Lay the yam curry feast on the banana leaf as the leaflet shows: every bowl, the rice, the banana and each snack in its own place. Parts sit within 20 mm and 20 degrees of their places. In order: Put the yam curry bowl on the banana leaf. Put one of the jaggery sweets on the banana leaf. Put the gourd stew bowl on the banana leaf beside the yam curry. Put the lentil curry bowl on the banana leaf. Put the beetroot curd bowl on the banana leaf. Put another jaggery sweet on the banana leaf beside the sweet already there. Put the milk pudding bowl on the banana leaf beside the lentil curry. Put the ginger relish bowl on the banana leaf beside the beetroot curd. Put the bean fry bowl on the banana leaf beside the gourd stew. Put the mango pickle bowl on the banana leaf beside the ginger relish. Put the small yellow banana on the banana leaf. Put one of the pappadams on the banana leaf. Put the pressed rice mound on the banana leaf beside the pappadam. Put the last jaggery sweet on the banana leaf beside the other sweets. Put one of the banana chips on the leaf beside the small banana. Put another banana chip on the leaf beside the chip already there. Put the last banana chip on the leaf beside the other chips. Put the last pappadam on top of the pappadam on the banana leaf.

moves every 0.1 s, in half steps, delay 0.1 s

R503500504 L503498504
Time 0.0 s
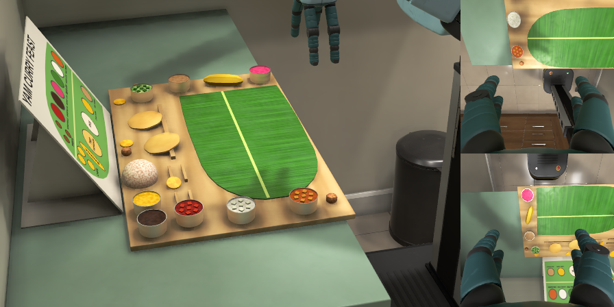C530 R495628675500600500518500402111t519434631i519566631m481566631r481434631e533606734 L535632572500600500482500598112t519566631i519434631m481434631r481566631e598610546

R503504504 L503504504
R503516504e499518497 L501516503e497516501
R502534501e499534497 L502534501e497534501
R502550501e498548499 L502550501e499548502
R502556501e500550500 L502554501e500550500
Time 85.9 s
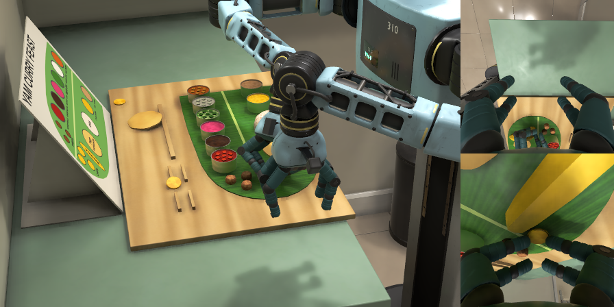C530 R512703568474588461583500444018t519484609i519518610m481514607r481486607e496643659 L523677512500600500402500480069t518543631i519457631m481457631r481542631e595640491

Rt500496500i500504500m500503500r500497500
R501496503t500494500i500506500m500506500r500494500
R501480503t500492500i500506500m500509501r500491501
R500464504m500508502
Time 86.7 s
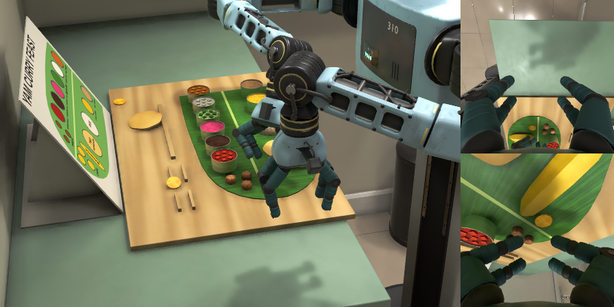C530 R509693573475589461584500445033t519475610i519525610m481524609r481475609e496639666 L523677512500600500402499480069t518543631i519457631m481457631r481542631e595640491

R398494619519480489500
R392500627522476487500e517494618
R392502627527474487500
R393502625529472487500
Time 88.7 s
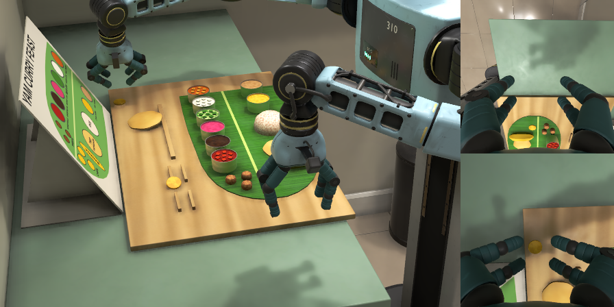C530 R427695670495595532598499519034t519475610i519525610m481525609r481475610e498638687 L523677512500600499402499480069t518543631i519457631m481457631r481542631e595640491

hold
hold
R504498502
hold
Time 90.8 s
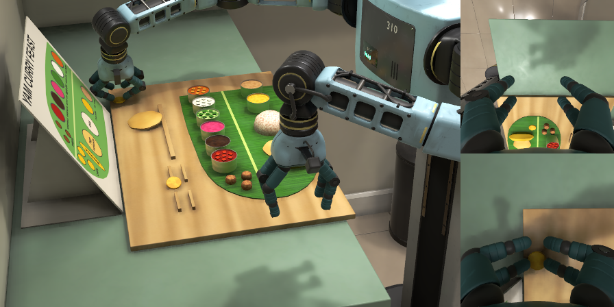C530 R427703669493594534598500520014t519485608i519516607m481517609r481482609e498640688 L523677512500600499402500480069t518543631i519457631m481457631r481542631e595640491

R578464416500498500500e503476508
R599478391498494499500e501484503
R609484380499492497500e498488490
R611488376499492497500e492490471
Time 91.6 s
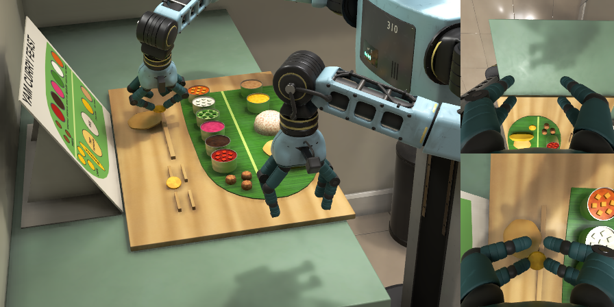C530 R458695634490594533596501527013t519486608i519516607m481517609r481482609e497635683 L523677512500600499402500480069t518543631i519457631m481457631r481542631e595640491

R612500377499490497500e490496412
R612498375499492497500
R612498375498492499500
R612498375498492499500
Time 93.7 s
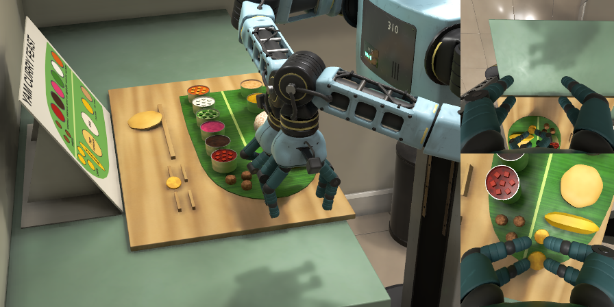C530 R515696569485594531590500544013t519486608i519516607m481517609r481482609e510635627 L523677512500600500402500480082t518550632i519452632m481452632r481548632e595640491

Lt500517499i500482499m500482499r500518499
hold
hold
hold
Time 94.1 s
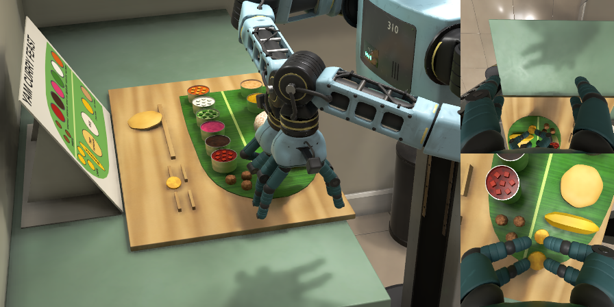C530 R515696569485594531590500544013t519486608i519516607m481517609r481482609e510635627 L523677512500600500402500480112t518567631i519434631m481434631r481566631e595640491

hold
R501512503
R501524503
R501534503
R501534503
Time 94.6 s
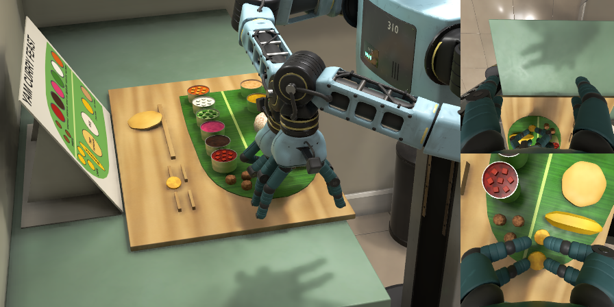C530 R515700569485594531590500544013t519486608i519516607m481517609r481482609e510637627 L523677512500600500402500480112t518567631i519434631m481434631r481566631e595640492

R501528503
R501520503m500497498
R501512503t500497501i500502501m500500499r500501499
Rt500493501i500506502m500505500r500496500
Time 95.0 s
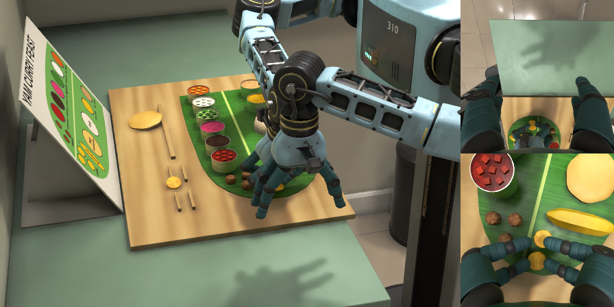C530 R515704569485594531590500544014t519485608i519516607m481517609r481482609e511639626 L523677512500600500402500480112t518567631i519434631m481434631r481566631e595640492

Rt500490501i500509502m500508500r500493500
R503496504t500492501r500493501
R503482504
R500464504 L500498504t500494500i500506500m500506500r500493500
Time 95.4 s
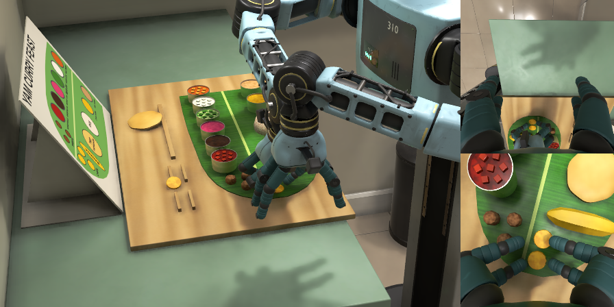C530 R515704569485594531590500544032t519476609i519524609m481524609r481476609e510639626 L523677512500600500402500480112t518567631i519434631m481434631r481566631e595640491

R488442514 L491502513t500487500i500512500m500513500r500487500
R475430528500502500500t500497503i500504503m500504503r500496503 L478506527498500499500
R449446553496514498500t500485514i500517517m500517517r500483517e466470555 L454514547t500489500i500511500m500511500r500488500
R427470575495530497500t500476521i500521521m500521521r500479521e455480576 L436520566496500498500t500489500i500511500m500511500r500488500
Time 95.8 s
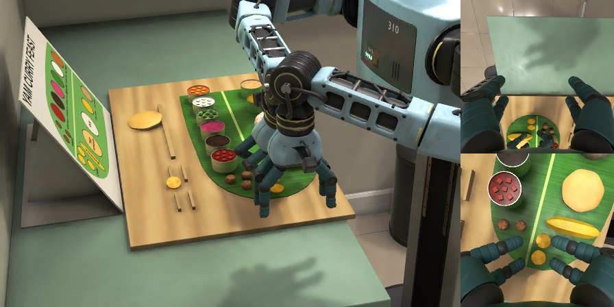C530 R511694572485594530591500542041t519471614i519528614m481529614r481471614e507634631 L520678515500600499402500480092t518553631i519445631m481446631r481554631e590640492

R412490592491550496500 L417528582496500500500t500489496i500511499m500512496r500488495
R407496597490564497500i500514508m500514508r500486508 L407530592496500500500t500489491i500511494m500512492r500488490
R407496597487572498500t500496502i500508503 L402534599495500502500t500485484i500511488m500515485r500483483
R410496596487574500500 L401532600495500502500t500485484i500516482m500515484r500485484
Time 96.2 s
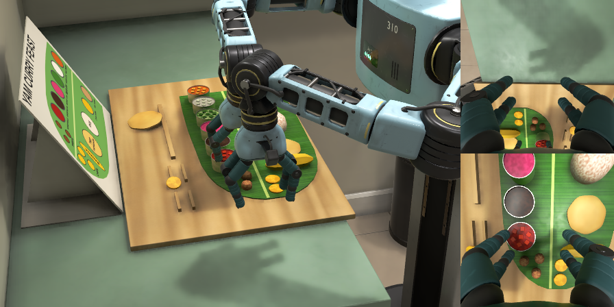C530 R496692588497596527600500510082t519450631i519549630m481549630r481451631e499633650 L504683530502600497402501480063t518538623i519459627m481461625r481538623e572642500

R410496596487574500500e479504606 L399534599t501488487i500514484m500513486r500488487e392502583
R410498596487574503500e488500601 L399534599496500503500t500495494i500511488m500509490r500493492
R408498595487574503500 L398534601496500503500t500498497i500504495m500503496r500497497
R410496596488574505500 L401532600495500502500t500498498i500502497m500502497r500498498
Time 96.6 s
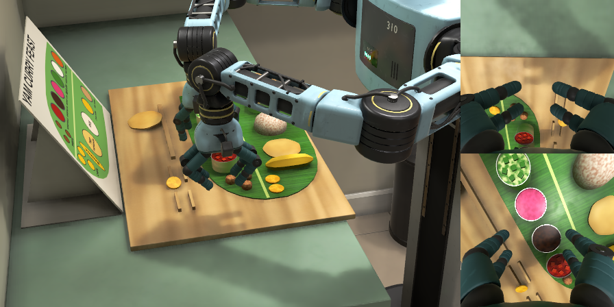C530 R480692604507598518594500466085t519450631i519551631m481551631r481449631e496634668 L487690547502600495402501480037t518527611i519473611m481474611r481526610e554642515

R410496596487574507500 L405530596t500499500i500501500m500501500
R410496596489574508500 L413528586496502504500t500498499i500504498m500504498r500496498
R411498594490574511500 L430522568496502504500i500502500m500501500r500499500
R413498593492574512500e512500557 L451516549t500498498i500503498m500503498r500497499
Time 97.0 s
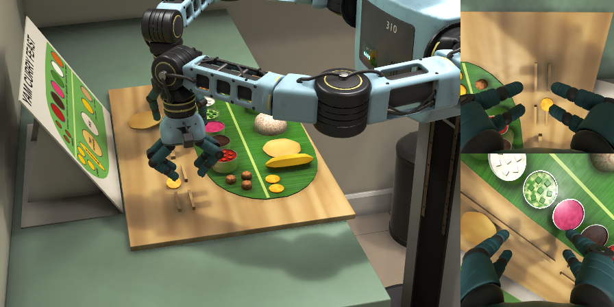C530 R463692620508599507570499428085t519450631i519551631m481551631r481449631e497635683 L471695562503600492402501481033t518525610i519475610m481476610r481524609e541643538

R415498590494574513500 L473508527t500501500i500500499m500499500r500501500
R420496585496572513500 L490504511498500504500t500501500
R434496570496564512500 Li500499500
R452496552497552510500
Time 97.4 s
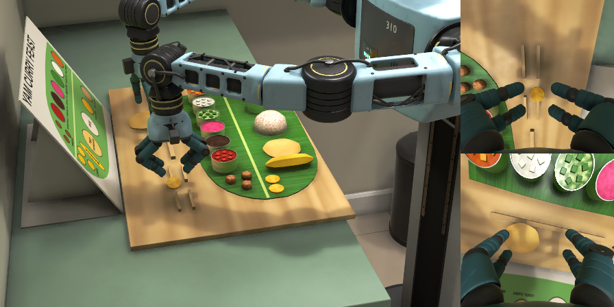C530 R449692635503600501533499406085t519450631i519551631m481551631r481449631e499636691 L467696566502600491402500481033t518525609i519476609m481476609r481524609e539643546

R472496529498532508500
L503498499
R499498502
hold
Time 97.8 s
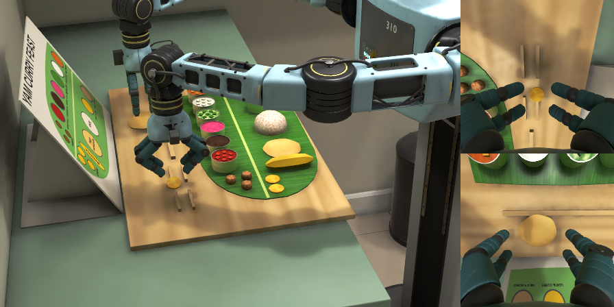C530 R445691639500600499519499402085t519450631i519551631m481551631r481449631e500636693 L467696566502600491402500481033t518525609i519476609m481475609r481524609e539643546

hold
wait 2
R506498496 L507498495
R507498495
L507500495
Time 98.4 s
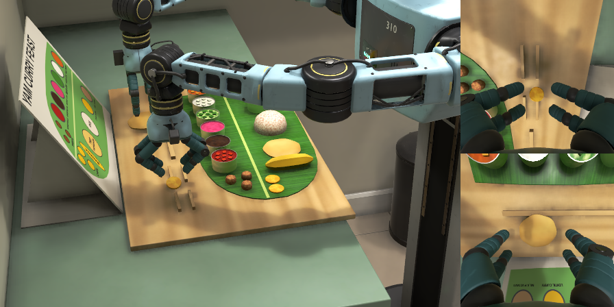C530 R445692639500600500520500402085t519450631i519551631m481551631r481449631e500636693 L467696565501600491402500481033t518525609i519476609m481475609r481524609e539643545

hold
R503498499
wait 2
Rt500499501i500501501m500501501r500499501
Rt500494501i500505501m500505501r500495501
Rt500489501i500511501m500511501r500489501
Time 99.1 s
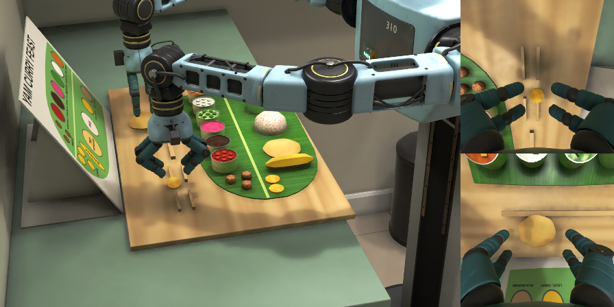C530 R445691638500600500520500402086t519449631i519551631m481551631r481449631e500636693 L467696565502600491402500481033t518525609i519476609m481475609r481524609e540643545

Rt500487500i500513500m500513500r500487500
Rt500490499i500511499m500511499r500489499
Ri500506499r500494499
hold
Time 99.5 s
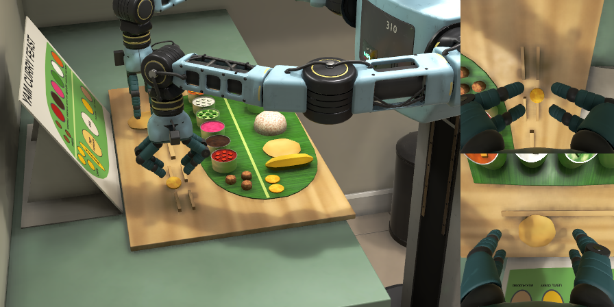C530 R445691638500600500520500402111t519435632i519565631m481565631r481435631e500636693 L467696565502600491402500481033t518525609i519476609m481475609r481524609e540643545

Rm500501500
hold
R503510499 L504510500502500501500
R503528499 L504526500504500502500
R503544499 L503540499504500500500
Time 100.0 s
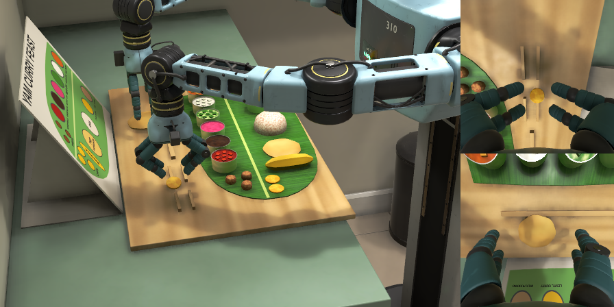C530 R445693638500600500520500402111t519434631i519566631m481566631r481434631e500637693 L468698565501600492402500481033t518525609i519476609m481475609r481524609e540644545

R503550499 L503544499
R503542499 L503538499502500501500
R504530500t500502500i500498500m500497500r500502500 L504526500t500498500i500502500m500502500r500498500
R504516500t500512500i500488500m500487500r500512500 L504514500t500491500i500508500m500509500r500492500
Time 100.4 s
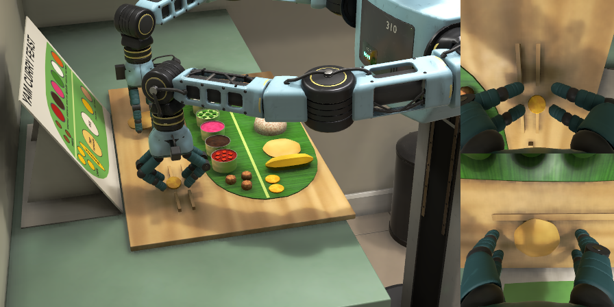C530 R445701638500600500520500402111t519434631i519565631m481566631r481435631e500640693 L467705565501600493402500481033t518525609i519476609m481475609r481524609e540648545

R504508500i500488500 L504508500t500498499i500503499m500503499r500497499
R499504506t500511500i500489500m500488500r500511500e496498494 Lt500495500i500505500m500505500r500495500
R495500515t500510500i500490500m500490500r500510500e500496500 Lt500495500i500505500m500505500r500495500
R485498535t500503501i500496501m500495501r500504501e504496509 Lt500495500
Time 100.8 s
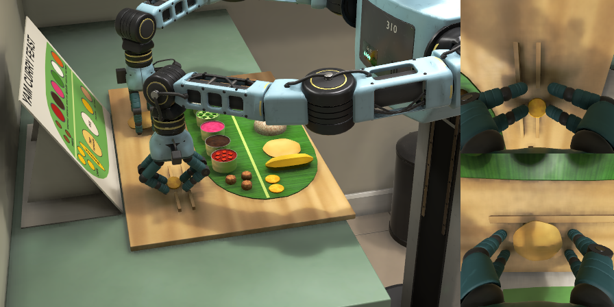C530 R445702639500600500520500402087t519448631i519552631m481552631r481448631e500640693 L467706565501600493402500481021t518518609i519482609m481482609r481518609e540648545

R477498556t500500499i500500499m500499500r500500499 Li500503500m500503500r500497500
R470498570t500499500i500501500m500500499r500499500 Lt500500499i500502499m500503498r500498499
R466498577t500503500i500495500m500495500r500505500 Lt500500499r500498498
R465498579 L504492497
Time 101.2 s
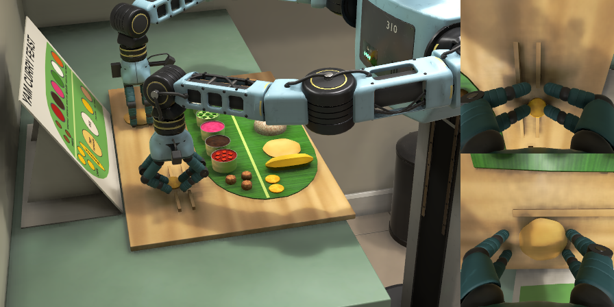C530 R440702650500600499520499402084t519450631i519551631m481549631r481449631e501640697 L467706565501600493402500481015t518516608i519485609m481483609r481517610e540648545

R465498579t500500499i500500499m500499500r500500499 L505480498i500500499m500502498
R466498577t500501500i500499500m500497500r500501500 L514458498
R464498576t500503500i500496500m500495500r500504500 L530438499e507468463
R463498575t500501500i500499500m500501500r500501500 L567436500496496498500e519474431
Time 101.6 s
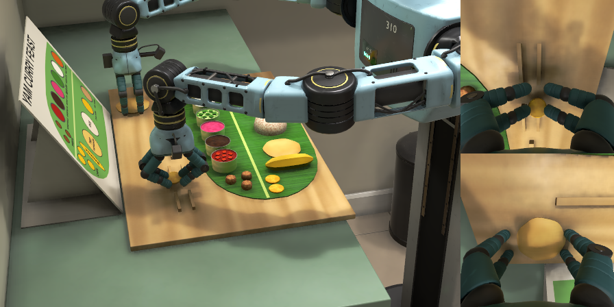C530 R433703664500600499520499402079t519452631i519548631m481545631r481453631e502641699 L469700566501600493402499481014t518516608i519485608m481483609r481517609e540646542

R463498575t500502500i500496500m500498500r500504500 L610452499488492496500e533478407
R463498575t500499500i500501500m500503500r500499500 L645474501481488493500
R463498573 L661488500475484492500
R469498563e490504475 L665498501470480488500e531468446
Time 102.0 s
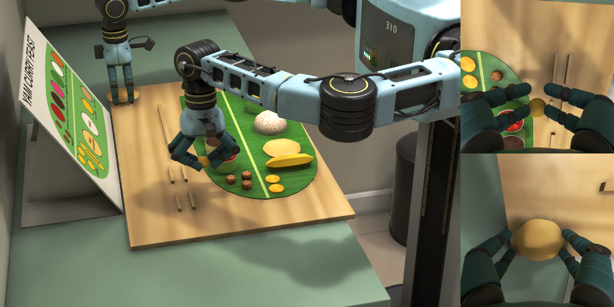C530 R426702677500600499520499402077t519453631i519546631m481545631r481454631e501642696 L490694566502599484403498475015t518516608i519485608m481483609r481517609e547643525

R478498545t500497500i500504500m500504500r500496500e488500470 L662502502469478487500e526432466
R488496525t500494500i500507500m500507500r500493500 L653504502468478484500e517410488
R496494509 L642506502469478482500e508422506
R500490500 L614508499472480484500e499440520
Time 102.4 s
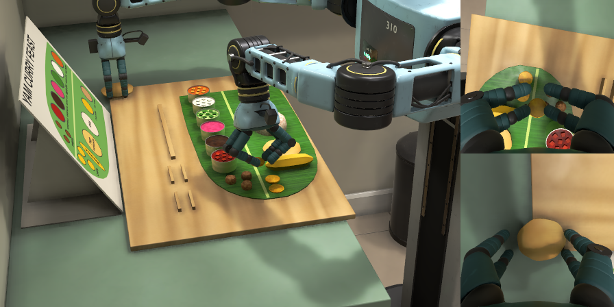C530 R423702683500600499520499402087t519448632i519551632m481551632r481449632e499642692 L516694566511594467407498464015t518516608i519485608m481483609r481517609e551631521

R502486496 L586508498476482486500e493464523
R502484496502510505500 L555506498483486489500e493482519
R501482498499522511500
R501484498499538515500 L512502499
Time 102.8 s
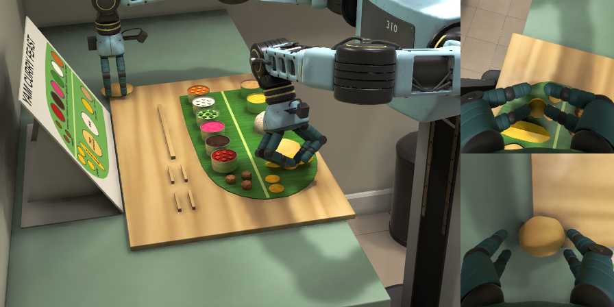C530 R422700683498600500515500401090t519447632i519553631m481552632r481447632e500641694 L527696566520588457410499456015t518516608i519485608m481483609r481517609e550626524

R499484497498552521500
R497488496500560522500
R495490493501562525500
R491492491503556521500
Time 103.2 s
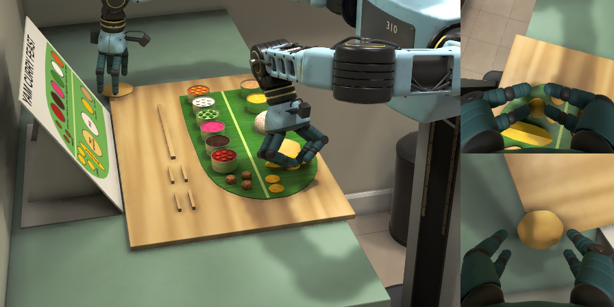C530 R421698683485599503482500402090t519447631i519553631m481553631r481447632e503639701 L528696566520588457410499456015t518516608i519485608m481483609r481517609e550626524

R488496492505548518500
R492498494503532513500
hold
R503498499501506503500
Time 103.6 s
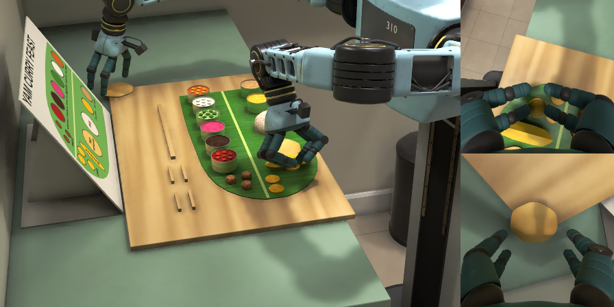C530 R419698682478597509460499408090t519447631i519553631m481553631r481447632e504639702 L528696566521588457410499456015t518516608i519485608m481483609r481517609e550626524

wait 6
L503500499
hold
hold
hold
hold
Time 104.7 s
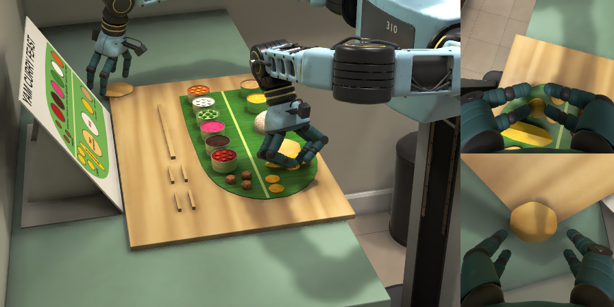C530 R419698682478597509460500408090t519447631i519553631m481553631r481447632e504639702 L528696566521588457410499456015t518516608i519485608m481483609r481517609e550626524

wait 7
R507512504 L500512500
R510524507 L500524500
R510528507 L500534500
R506520505t500505500i500495500m500495500r500504500 L501534498
R505510503t500511500i500489500m500489500r500511500 L503528499
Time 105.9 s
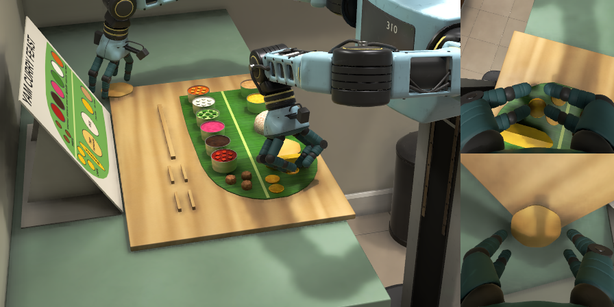C530 R420702683478597509460500408090t519447632i519553631m481553631r481447632e504641703 L527700566521588457410499456015t518516608i519485608m481483609r481517609e549629525

R504504500 L503520499
Rt500511500i500489500m500489500r500510500 L503512499t500502500i500498500m500500499r500500499
Rt500499500i500499500m500501500r500499500 L503506499t500506501i500493501m500495500r500504500
R504500500t500501500i500495500m500498500r500502500 Lt500509502i500491502m500492501r500507501
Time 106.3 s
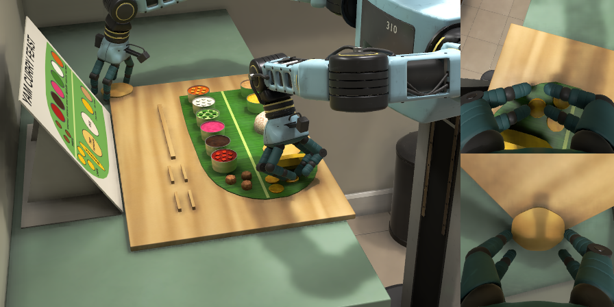C530 R420703683478597509460500409075t519456631i519548631m481541632r481458632e505641703 L527703566521588457410499456016t518517608i519484608m481483609r481517609e549630525

R504498500 L503496499t500507501i500492501r500507501
R503488499t500504500i500492501m500497500r500503500 L503482499i500495501
R506474496m500497500r500503500 L504464497
R517454488e504478506 L499438488e514460494
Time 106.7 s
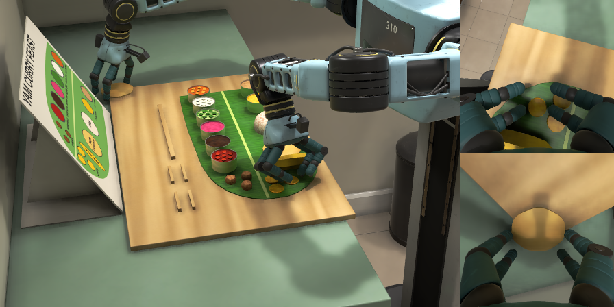C530 R420702683478597509460500409075t519456631i519547631m481541632r481459632e505641704 L527702566520588457410499456032t518524609i519476609m481476610r481524609e549629524

R536442473500496500500t500504500i500493500 L493418474502500501500t500503503i500496503m500497503r500504503e527438487
R568448444500484500500 L481414448513500506500t500515514i500483517m500483517r500517517e551438456
R603464419500468500500 L471422423528500512500t500518519i500482519m500483519r500518519e579458421
R624478399500448500500 L465432404546500520500i500486515m500486515r500514515
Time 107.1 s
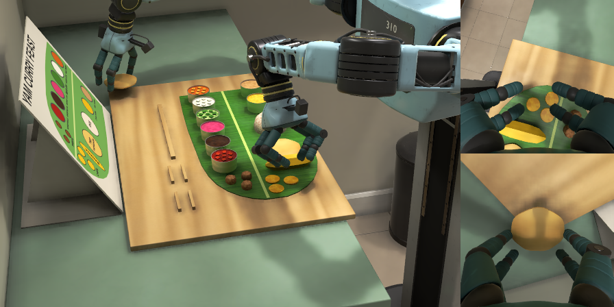C530 R427694678477597508464500407075t519456631i519547631m481539632r481460632e509637710 L525689561519590461410499456049t519533618i519467618m481467619r481533619e557620517

R631482393500432500500 L465438400556500528500
R632486392499424497500 L471448414553500529500
R632488396499420497500 L478462436544500524500
R632490396499420497500 L488478465528500516500
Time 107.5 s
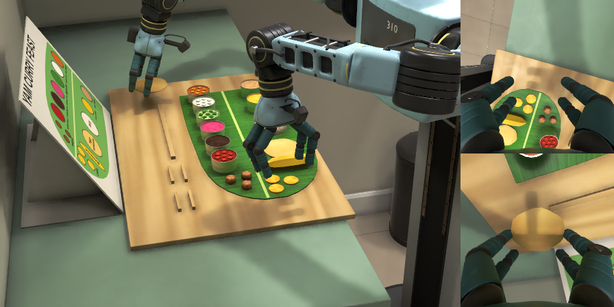C530 R449691659474597500502500400075t519456631i519547631m481539632r481460632e515637717 L518679546505599491410500456070t518543629i519457629m481457629r481543629e576623501

R631492398499420497500 L494490486
R630494395499420497500e492490489 L499496497
R630494395499420497500
R631492393499420497500
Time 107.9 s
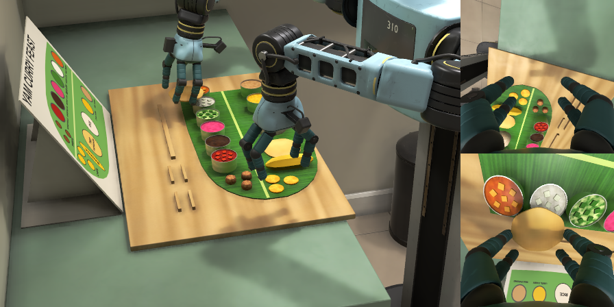C530 R471690641477597489548501412075t519456631i519547631m481539632r481460632e515636717 L517677543500600500410500456070t518543629i519457629m481457629r481543629e580624499

R631492393499420497500
R631494393499420497500
R631498393499418497500e452482427
R631498393499418497500e449476414
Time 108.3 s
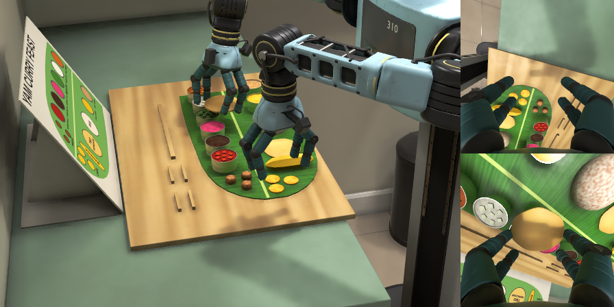C530 R493689623485597480582501443075t519456631i519547631m481539632r481460632e508634708 L517677543500600500410499456070t518543629i519457629m481457629r481543629e580624499

R630500395499418497500
R620502403498420499500
R604506416498422499500
R579514436498430499500
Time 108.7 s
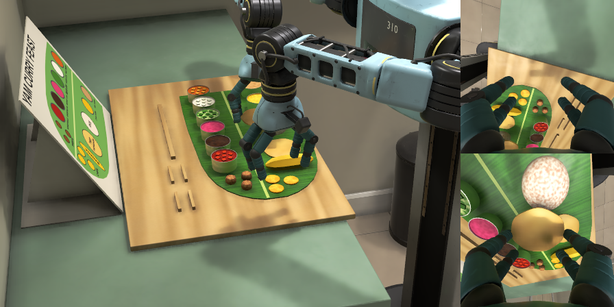C530 R514689605496597477599501487075t519456631i519547631m481539632r481460632e500631691 L517677542500600500410499456070t518543629i519457629m481457629r481543629e580624499

R554522458499442497500
R529520478499464497500
R513512491
hold
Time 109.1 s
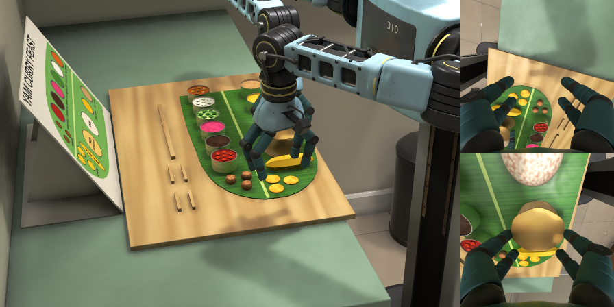C530 R523692598504597477598500519075t519456631i519547631m481539632r481460632e497633683 L517677542499600500410499456070t518543629i519457629m481457629r481543629e580624499

hold
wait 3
R501500503
R500500504 L501498503
hold
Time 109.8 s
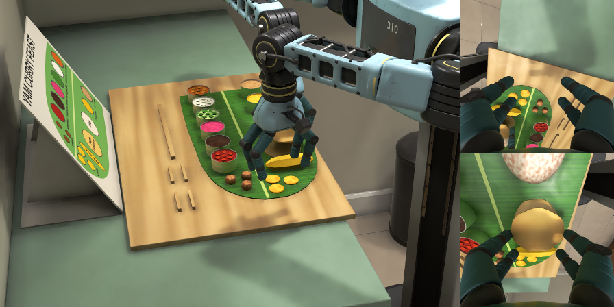C530 R523693598505597476598500519075t519456631i519547631m481539632r481460632e498633683 L517677542499600500410499456070t518543629i519457629m481457629r481543629e580624499

hold
hold
hold
R500510500
R500522500
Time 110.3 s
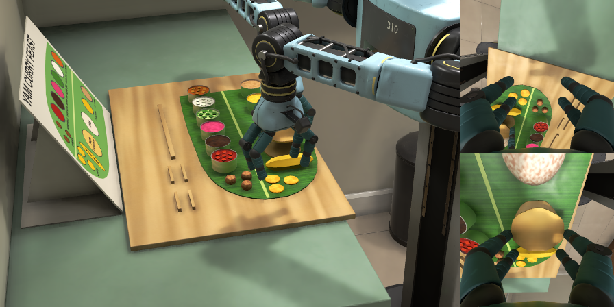C530 R523693598505597476598500519075t519456631i519547631m481539632r481460632e498633684 L517677543499600500410499456070t518543629i519457629m481457629r481543629e580624499

R502532501
R502532501 L501500503
R502524501
R502516501t500503500i500495500
